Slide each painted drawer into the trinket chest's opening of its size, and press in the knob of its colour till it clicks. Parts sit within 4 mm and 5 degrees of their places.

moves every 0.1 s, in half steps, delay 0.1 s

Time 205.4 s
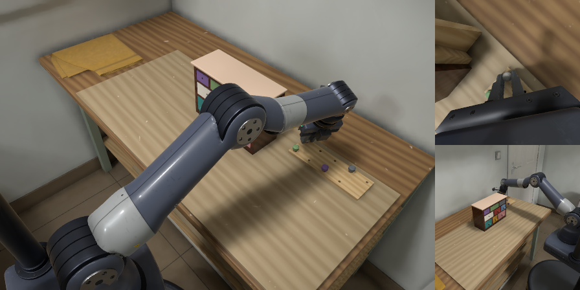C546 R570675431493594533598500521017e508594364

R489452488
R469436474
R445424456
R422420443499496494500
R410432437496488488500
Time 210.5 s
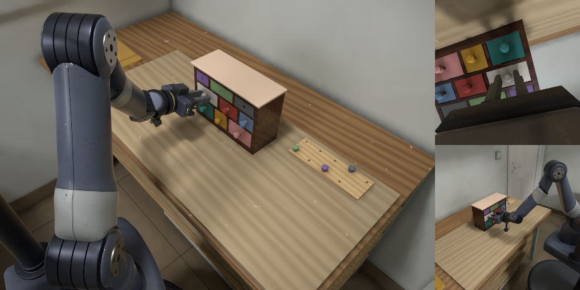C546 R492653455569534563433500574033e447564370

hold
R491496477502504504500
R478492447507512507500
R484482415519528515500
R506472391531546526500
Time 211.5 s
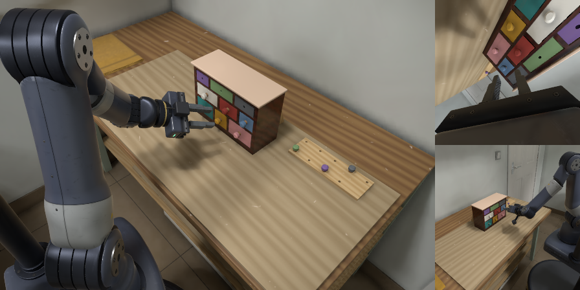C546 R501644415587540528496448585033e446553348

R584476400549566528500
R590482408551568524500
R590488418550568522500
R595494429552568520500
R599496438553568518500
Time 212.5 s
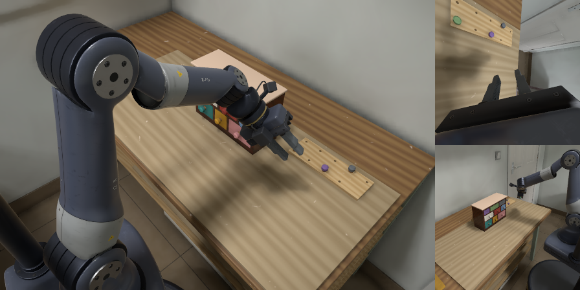C546 R553642383565574481564434461033e466554342

R605530508552566513500
R602538520550562512500
R600542531548560511500
R598548541548560511500
R594554550545558511500
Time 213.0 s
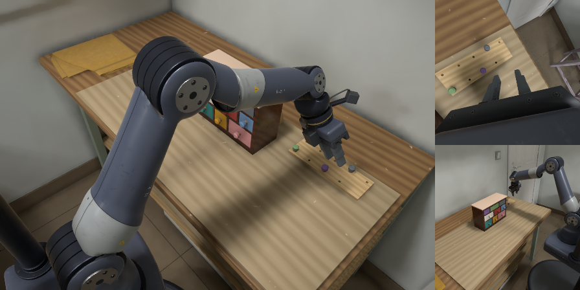C546 R581653390544589486528472408033e491569353

R582556554541550511500
R567558552536544507500
R545552540527530503500
R523544523513514502500
R509526508
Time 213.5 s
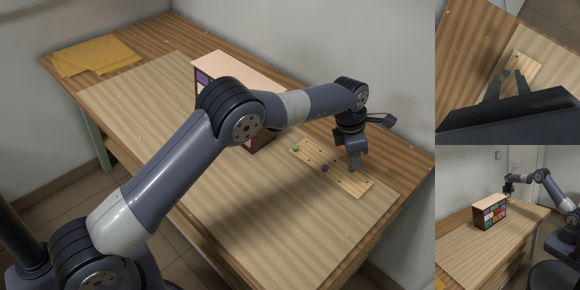C546 R597669402534594498495500400033e508589359

R502510504501500498500
hold
hold
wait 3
R499506494
R498516492
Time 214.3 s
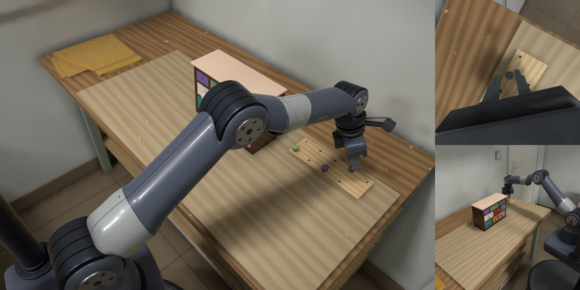C546 R597669403535594499496500400033e508590360

R498524492
R498526496
R497520498
R498510499
hold
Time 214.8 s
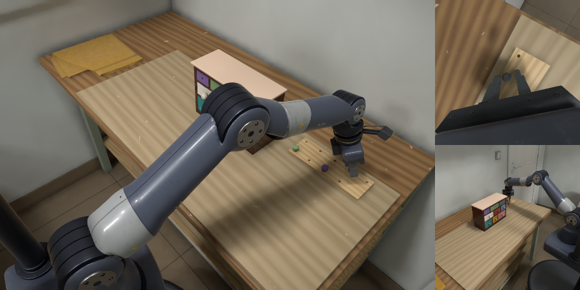C546 R597675401535594499496500400033e509591360

hold
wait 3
R499498497500500500466
hold
hold
hold
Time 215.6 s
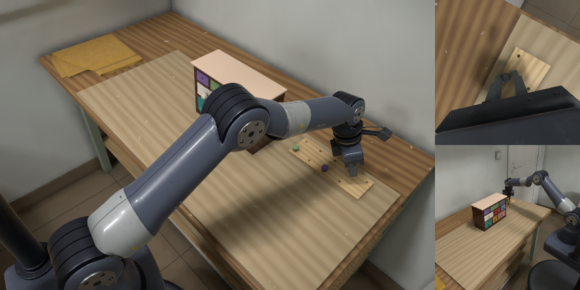C546 R597675401535594498496500400019e509591360

hold
hold
R498494499
R498484499
R494474494496494499500
R488466485486486496500
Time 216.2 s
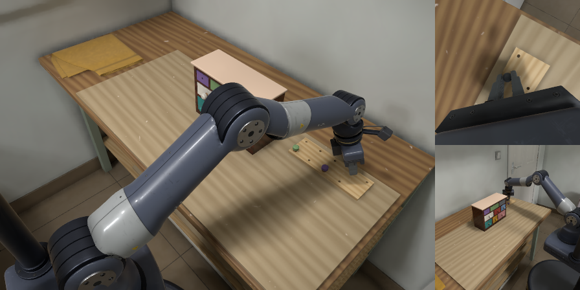C546 R597673401535594498496500400018e508590359

R471462471472470488500
R451456455455454482500
R436454448442442478500
R430458453438438478500
R425462465437436479500
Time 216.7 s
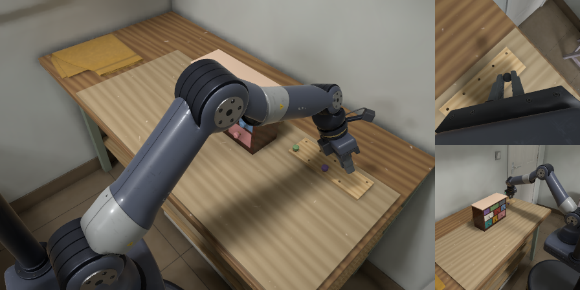C546 R583662390555581480535456417018e493573357

R421464474436434481500
R422466484437434482500
R422468491437434482500
R419468499436432481500
R421470507436432481500
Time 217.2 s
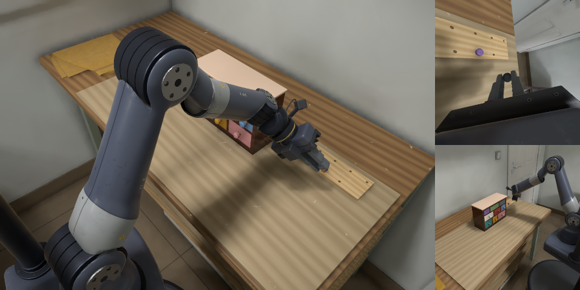C546 R564654386579558481555419480018e474560353

R421472517436432481500
R422474527437432479500
R421476536437430479500
R422478542438432478500
R423480550439432476500
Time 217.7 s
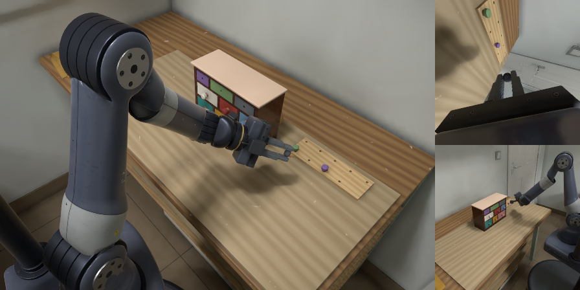C546 R540646395592536513519427565018e461555348

R423482557437432475500
R425484563438432473500
R426486571440430472500
R437488573444434472500
R450490572450438474500
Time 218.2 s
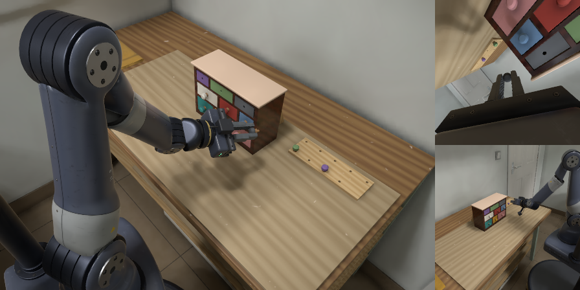C546 R521643410582531548460472587018e454552343

R469492564463452480500
R491494547477470487500
R503496528489486495500
R507496512497494498500
hold
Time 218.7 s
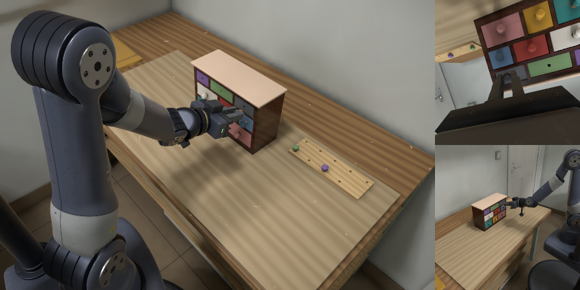C546 R516641423569535563433500574018e455552342

R501498498
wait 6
R501500498
hold
hold
hold
R502498501500496500500
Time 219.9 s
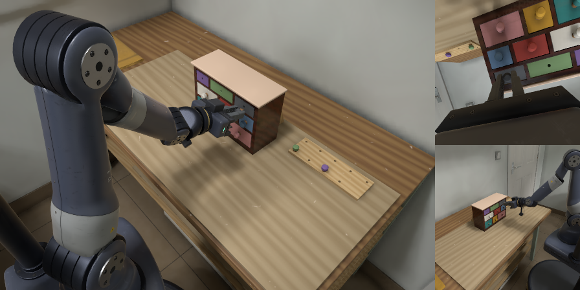C546 R516642423569534564432500573018e455552342

R501500506500490500500
R502500508502488501500
R504500508
R508498506500498500500
R510498507
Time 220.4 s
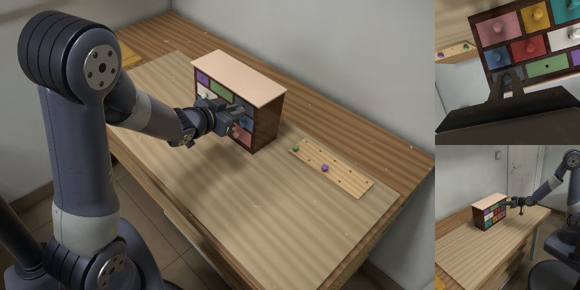C546 R517642425565535568428500569018e456552343

R510498507
R500500500500500500500
hold
R500500500
hold
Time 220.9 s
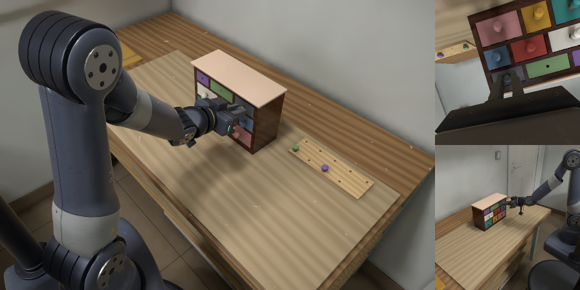C546 R517642425565535568428500569017e456552343

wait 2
R496496495
R493494493
R494496494
R498498496
hold
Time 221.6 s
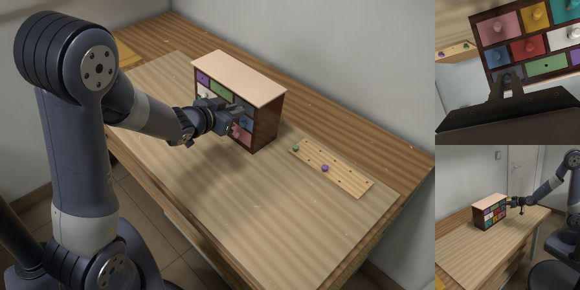C546 R516641425565535568428500569017e455552341

hold
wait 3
R503500499501502498500
R506502502501504498500
R508502503500506500500
R508500506
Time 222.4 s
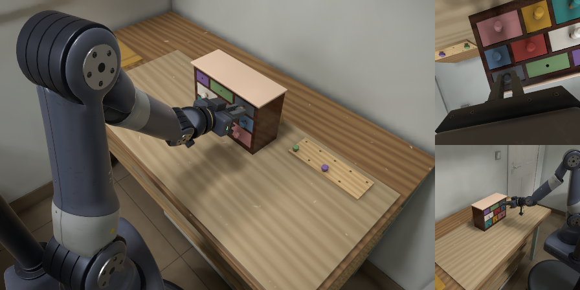C546 R517641425567534566430500571017e456552343

R507498507
R508498506
R510498507
R510498507
R510500507
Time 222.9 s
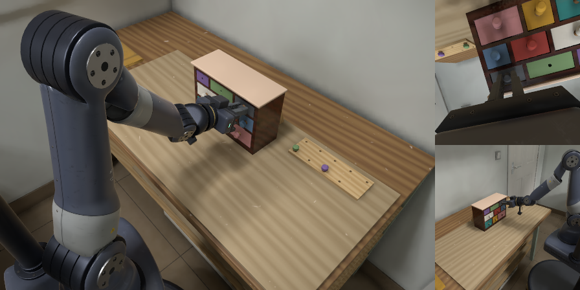C546 R518641427567535566430500571017e456552344

R501500498
hold
hold
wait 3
R502500501500500500517
hold
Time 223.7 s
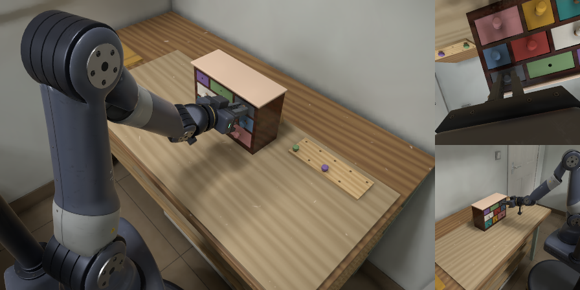C546 R518641426567535566430500571019e456552344

hold
hold
hold
hold
R489498483502502504500
R471498461503506509500
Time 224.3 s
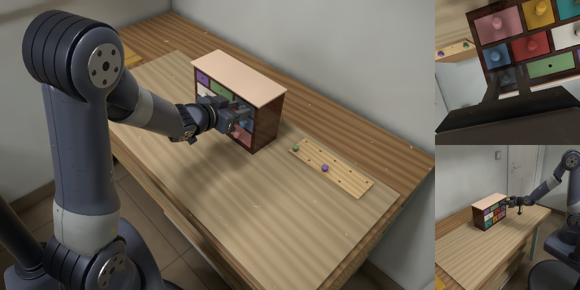C546 R518641427567535566430500571034e456552343

R467498442504518519500
R479498431506530535500
R496498435507536543500
R511500447507534543500
R521504461505532539500
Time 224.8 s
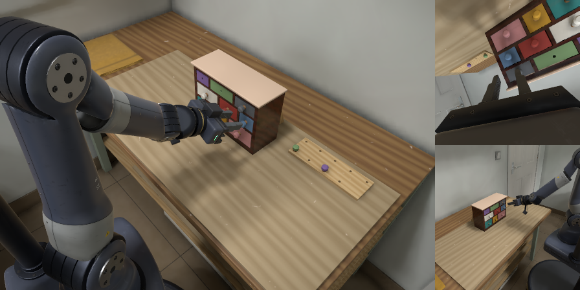C546 R514641411569550552451480585034e448549328

R524502471504530537500
R526504476506528535500
R530506477507530536500
R537508481507534540500
R542510487506536545500
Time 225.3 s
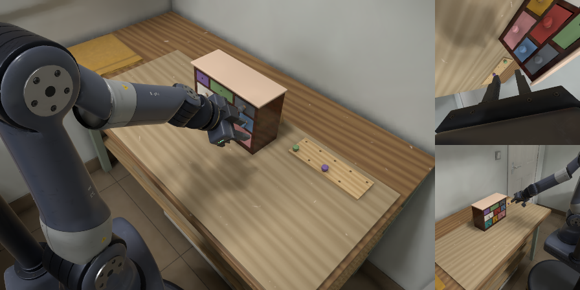C546 R522642404559573535491462592034e449549327

R550516493507540550500
R563522503511548560500
R574528516512554565500
R580534527513554567500
R582540535513552564500
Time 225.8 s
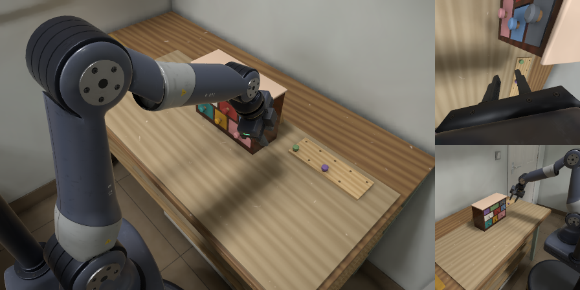C546 R538648405528593524546465582034e470555342

R583548548509550562500
R575556553508546556500
R562562551509540547500
R545558540508530534500
R526550527504516519500
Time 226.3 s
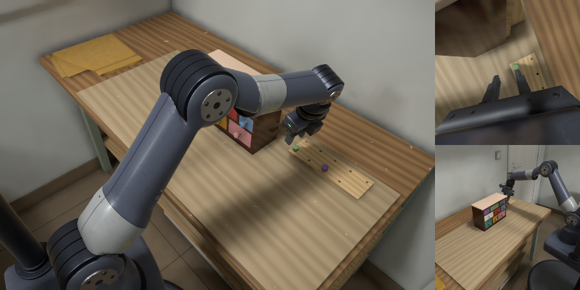C546 R559664419487595529587497549034e500580357

R513536513503508507500
R504516505
hold
hold
R499498497
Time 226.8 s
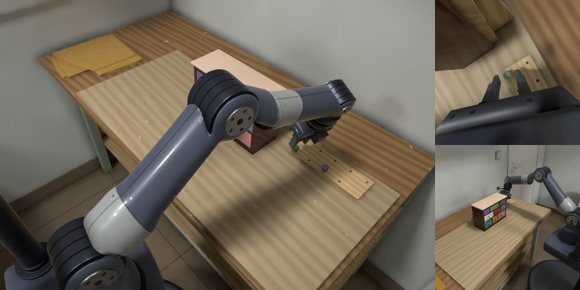C546 R560669421485594530589500546034e503584359

hold
hold
R498498499
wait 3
R498506499502500501500
R497516501
R497522501
R497522501
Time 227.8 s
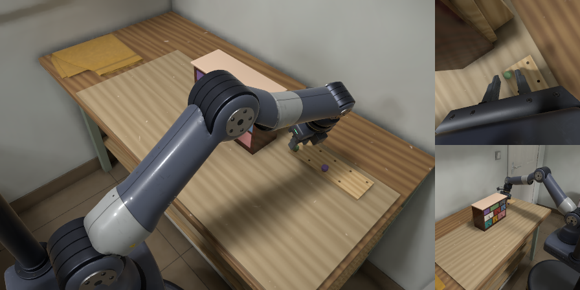C546 R560672422484594531589500546034e504585360

R498518499
R499512497
R499504497
hold
hold
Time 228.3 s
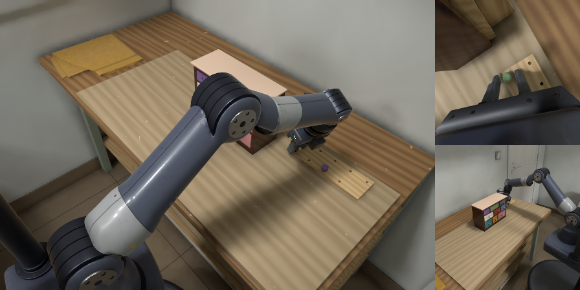C546 R560675422484594531589500546034e505586360

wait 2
R498498499499498502466
hold
R500500500500500500500
R499498497
R499498497
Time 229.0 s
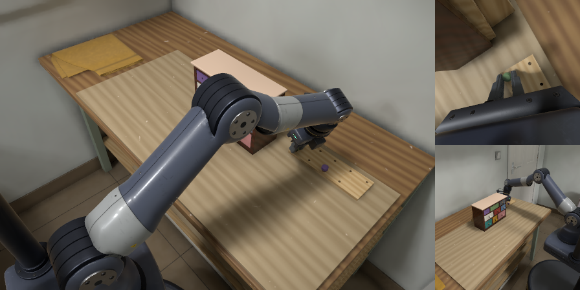C546 R560675421484594530589501546017e505587360

hold
R498492499
R497482498
R494468494499498497500
R491452489500494493500
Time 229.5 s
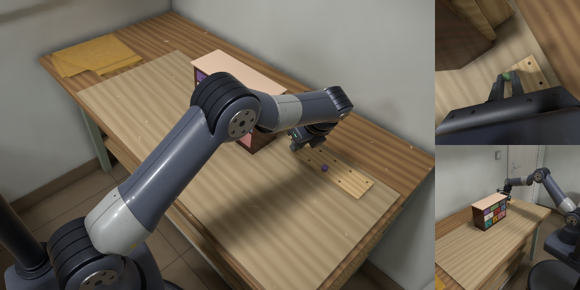C546 R560672421484594530588500547017e504585359

R476434479496484481500
R456420466493470464500
R435420457492460451500
R420428454489456445500
R411440460487452441500
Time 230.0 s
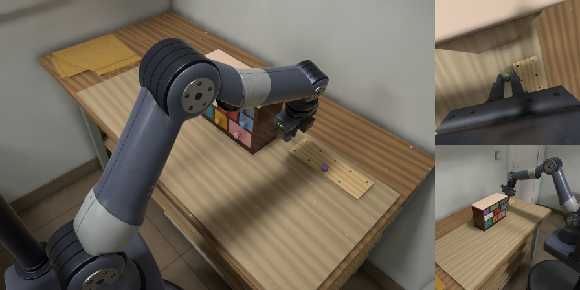C546 R544651411515596523562472573017e480562349

R403448472487448436500
R403456483487448436500
R407466496489450437500
R415474508488452442500
R423482521489456447500
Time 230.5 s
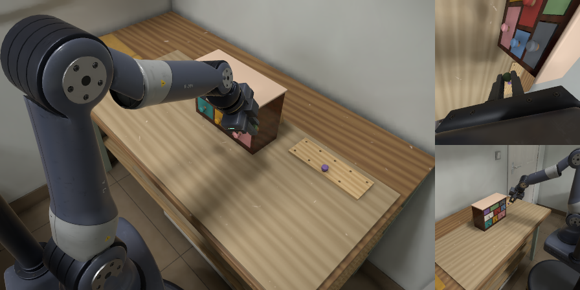C546 R521642409553580530507461592017e452549332

R430488533490460450500
R433492542492460451500
R438494553492458451500
R442496565491456448500
R452500579491456446500
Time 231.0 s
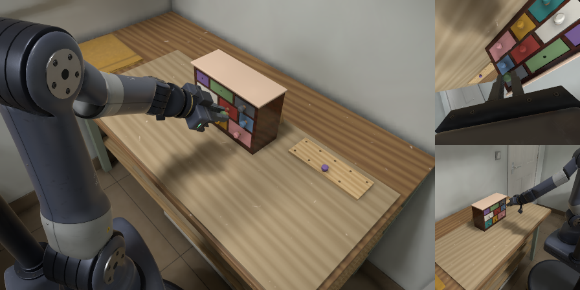C546 R501640424570550551451482585017e447550335

R465502589492458447500
R484502581495468461500
R506502559497482479500
R517500535499492490500
hold
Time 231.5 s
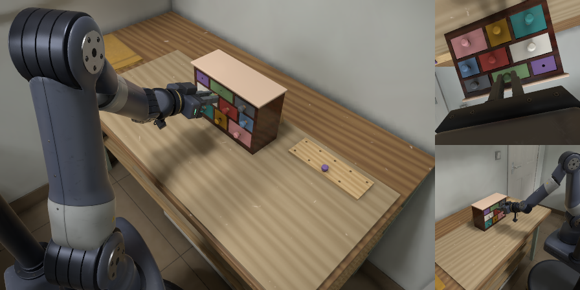C546 R499641441569535563433500574017e449554352

R504498501
hold
hold
hold
R499498497
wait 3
R503498499
R505498503
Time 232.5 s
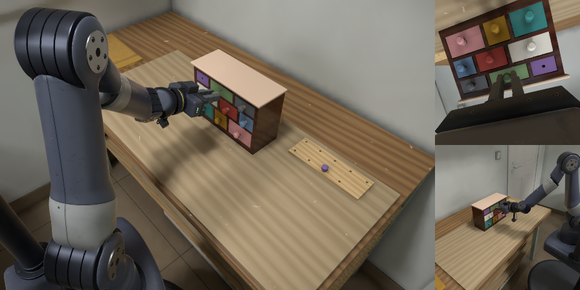C546 R500641441569534563433500574017e449555352

R507498504
R508498506
R508498506
R508500506
R508500506
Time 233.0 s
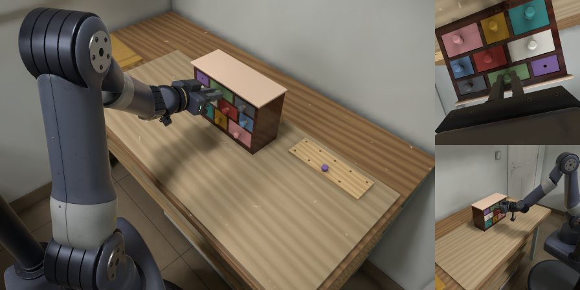C546 R502641443569534563433500574017e450555353

R510498507
R508498506
R507500507
R501500498
hold
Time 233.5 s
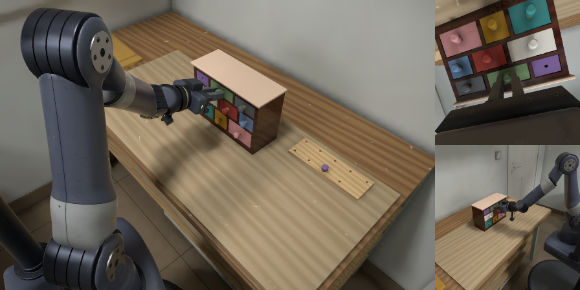C546 R502641443569534563433500574017e451555354

hold
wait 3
R500500500500500500517
hold
hold
R501498498
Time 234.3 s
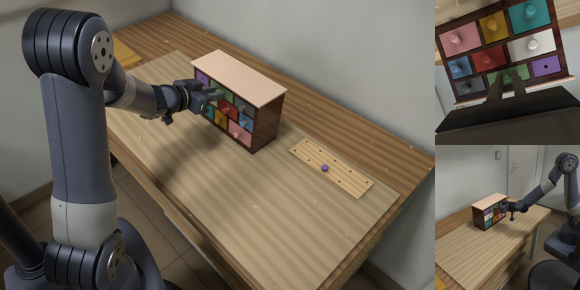C546 R502641444569534563433500574031e451555354

hold
hold
R492496487502502504500
R476490465507510507500
R472478445518524517500
R484460434532544528500
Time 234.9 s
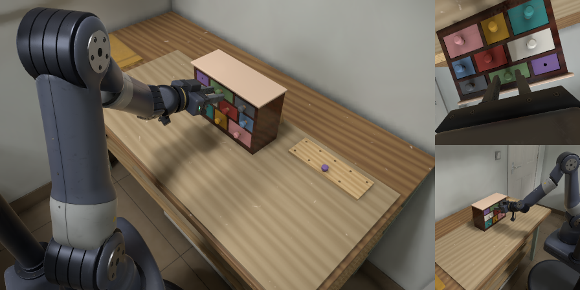C546 R499640439571535561437494577034e448553349

R504448428543558536500
R527444431548566539500
R545448436553568540500
R553456442554570538500
R559466448554570534500
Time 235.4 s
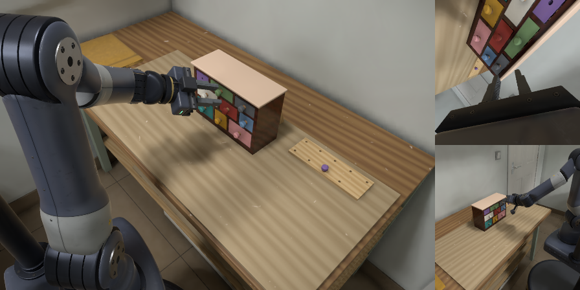C546 R506626420585544529502441581034e446550336

R565474452554570531500
R570484456555570529500
R575494459554570527500
R580502462555572525500
R582510468555572522500
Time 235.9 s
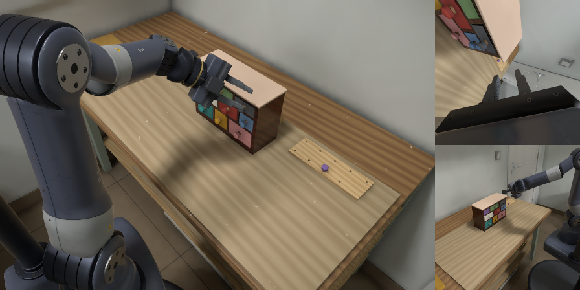C546 R524622410581558502555422529034e451550338

R582520471553570521500
R585530473554570519500
R588540477553570518500
R586550483551570517500
R587560488551570517500
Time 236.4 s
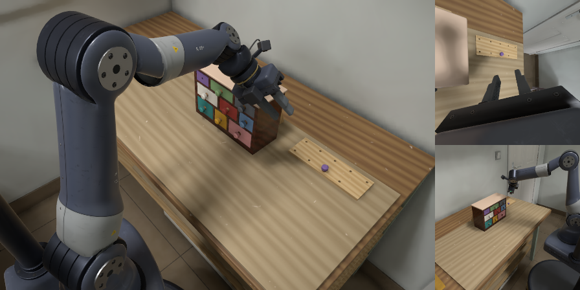C546 R547630403563577487562440449034e466556348

R588568491549568516500
R584578493548566515500
R580586496546564514500
R572592497543560514500
R560590499539552514500
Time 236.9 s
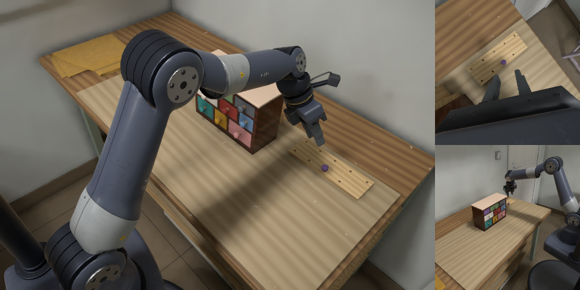C546 R570652402542590491519482403034e488569356

R543578500528538509500
R526560501514520504500
R509538501506506502500
R502516501
hold
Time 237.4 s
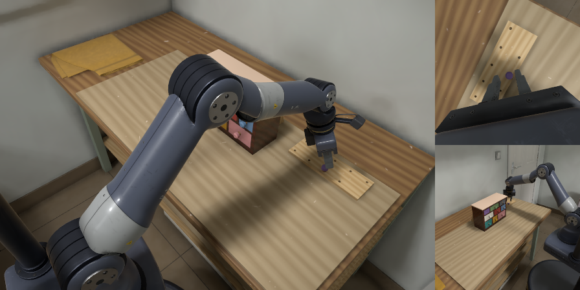C546 R578669403534594498495500400034e497577358

hold
hold
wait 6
R498496496
hold
hold
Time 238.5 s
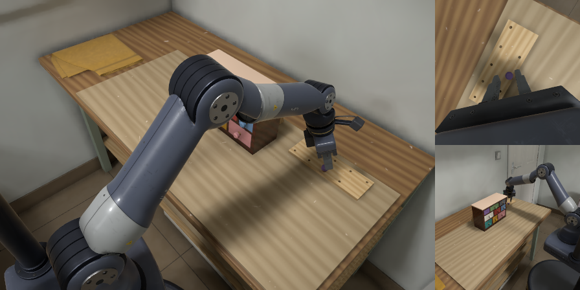C546 R578668402534594498496500400034e497577358

hold
R498508499
R498518496
R498526496
R498528499
R498520499
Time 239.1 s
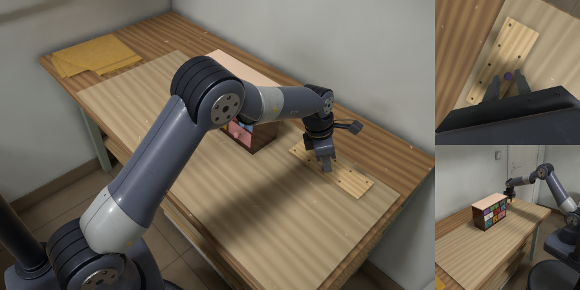C546 R578674402534594498496500400034e498578359

R498512499
hold
hold
hold
hold
hold
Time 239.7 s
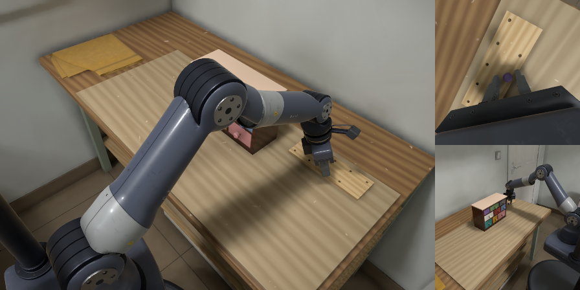C546 R578676402534594498496500400034e498579359

R499498497501500498466
hold
hold
hold
hold
hold
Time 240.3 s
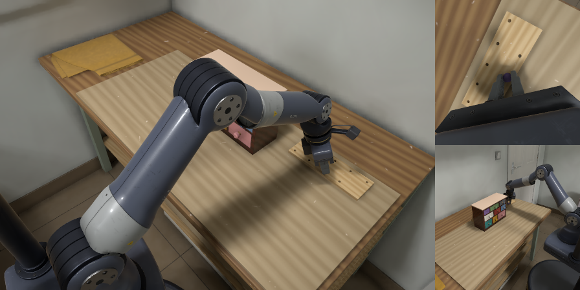C546 R578675402535594498496500400017e498579359

R498492499
R497482501
R493472496497494501500
R484468487489484498500
R469464474478466493500
R448462463467444488500
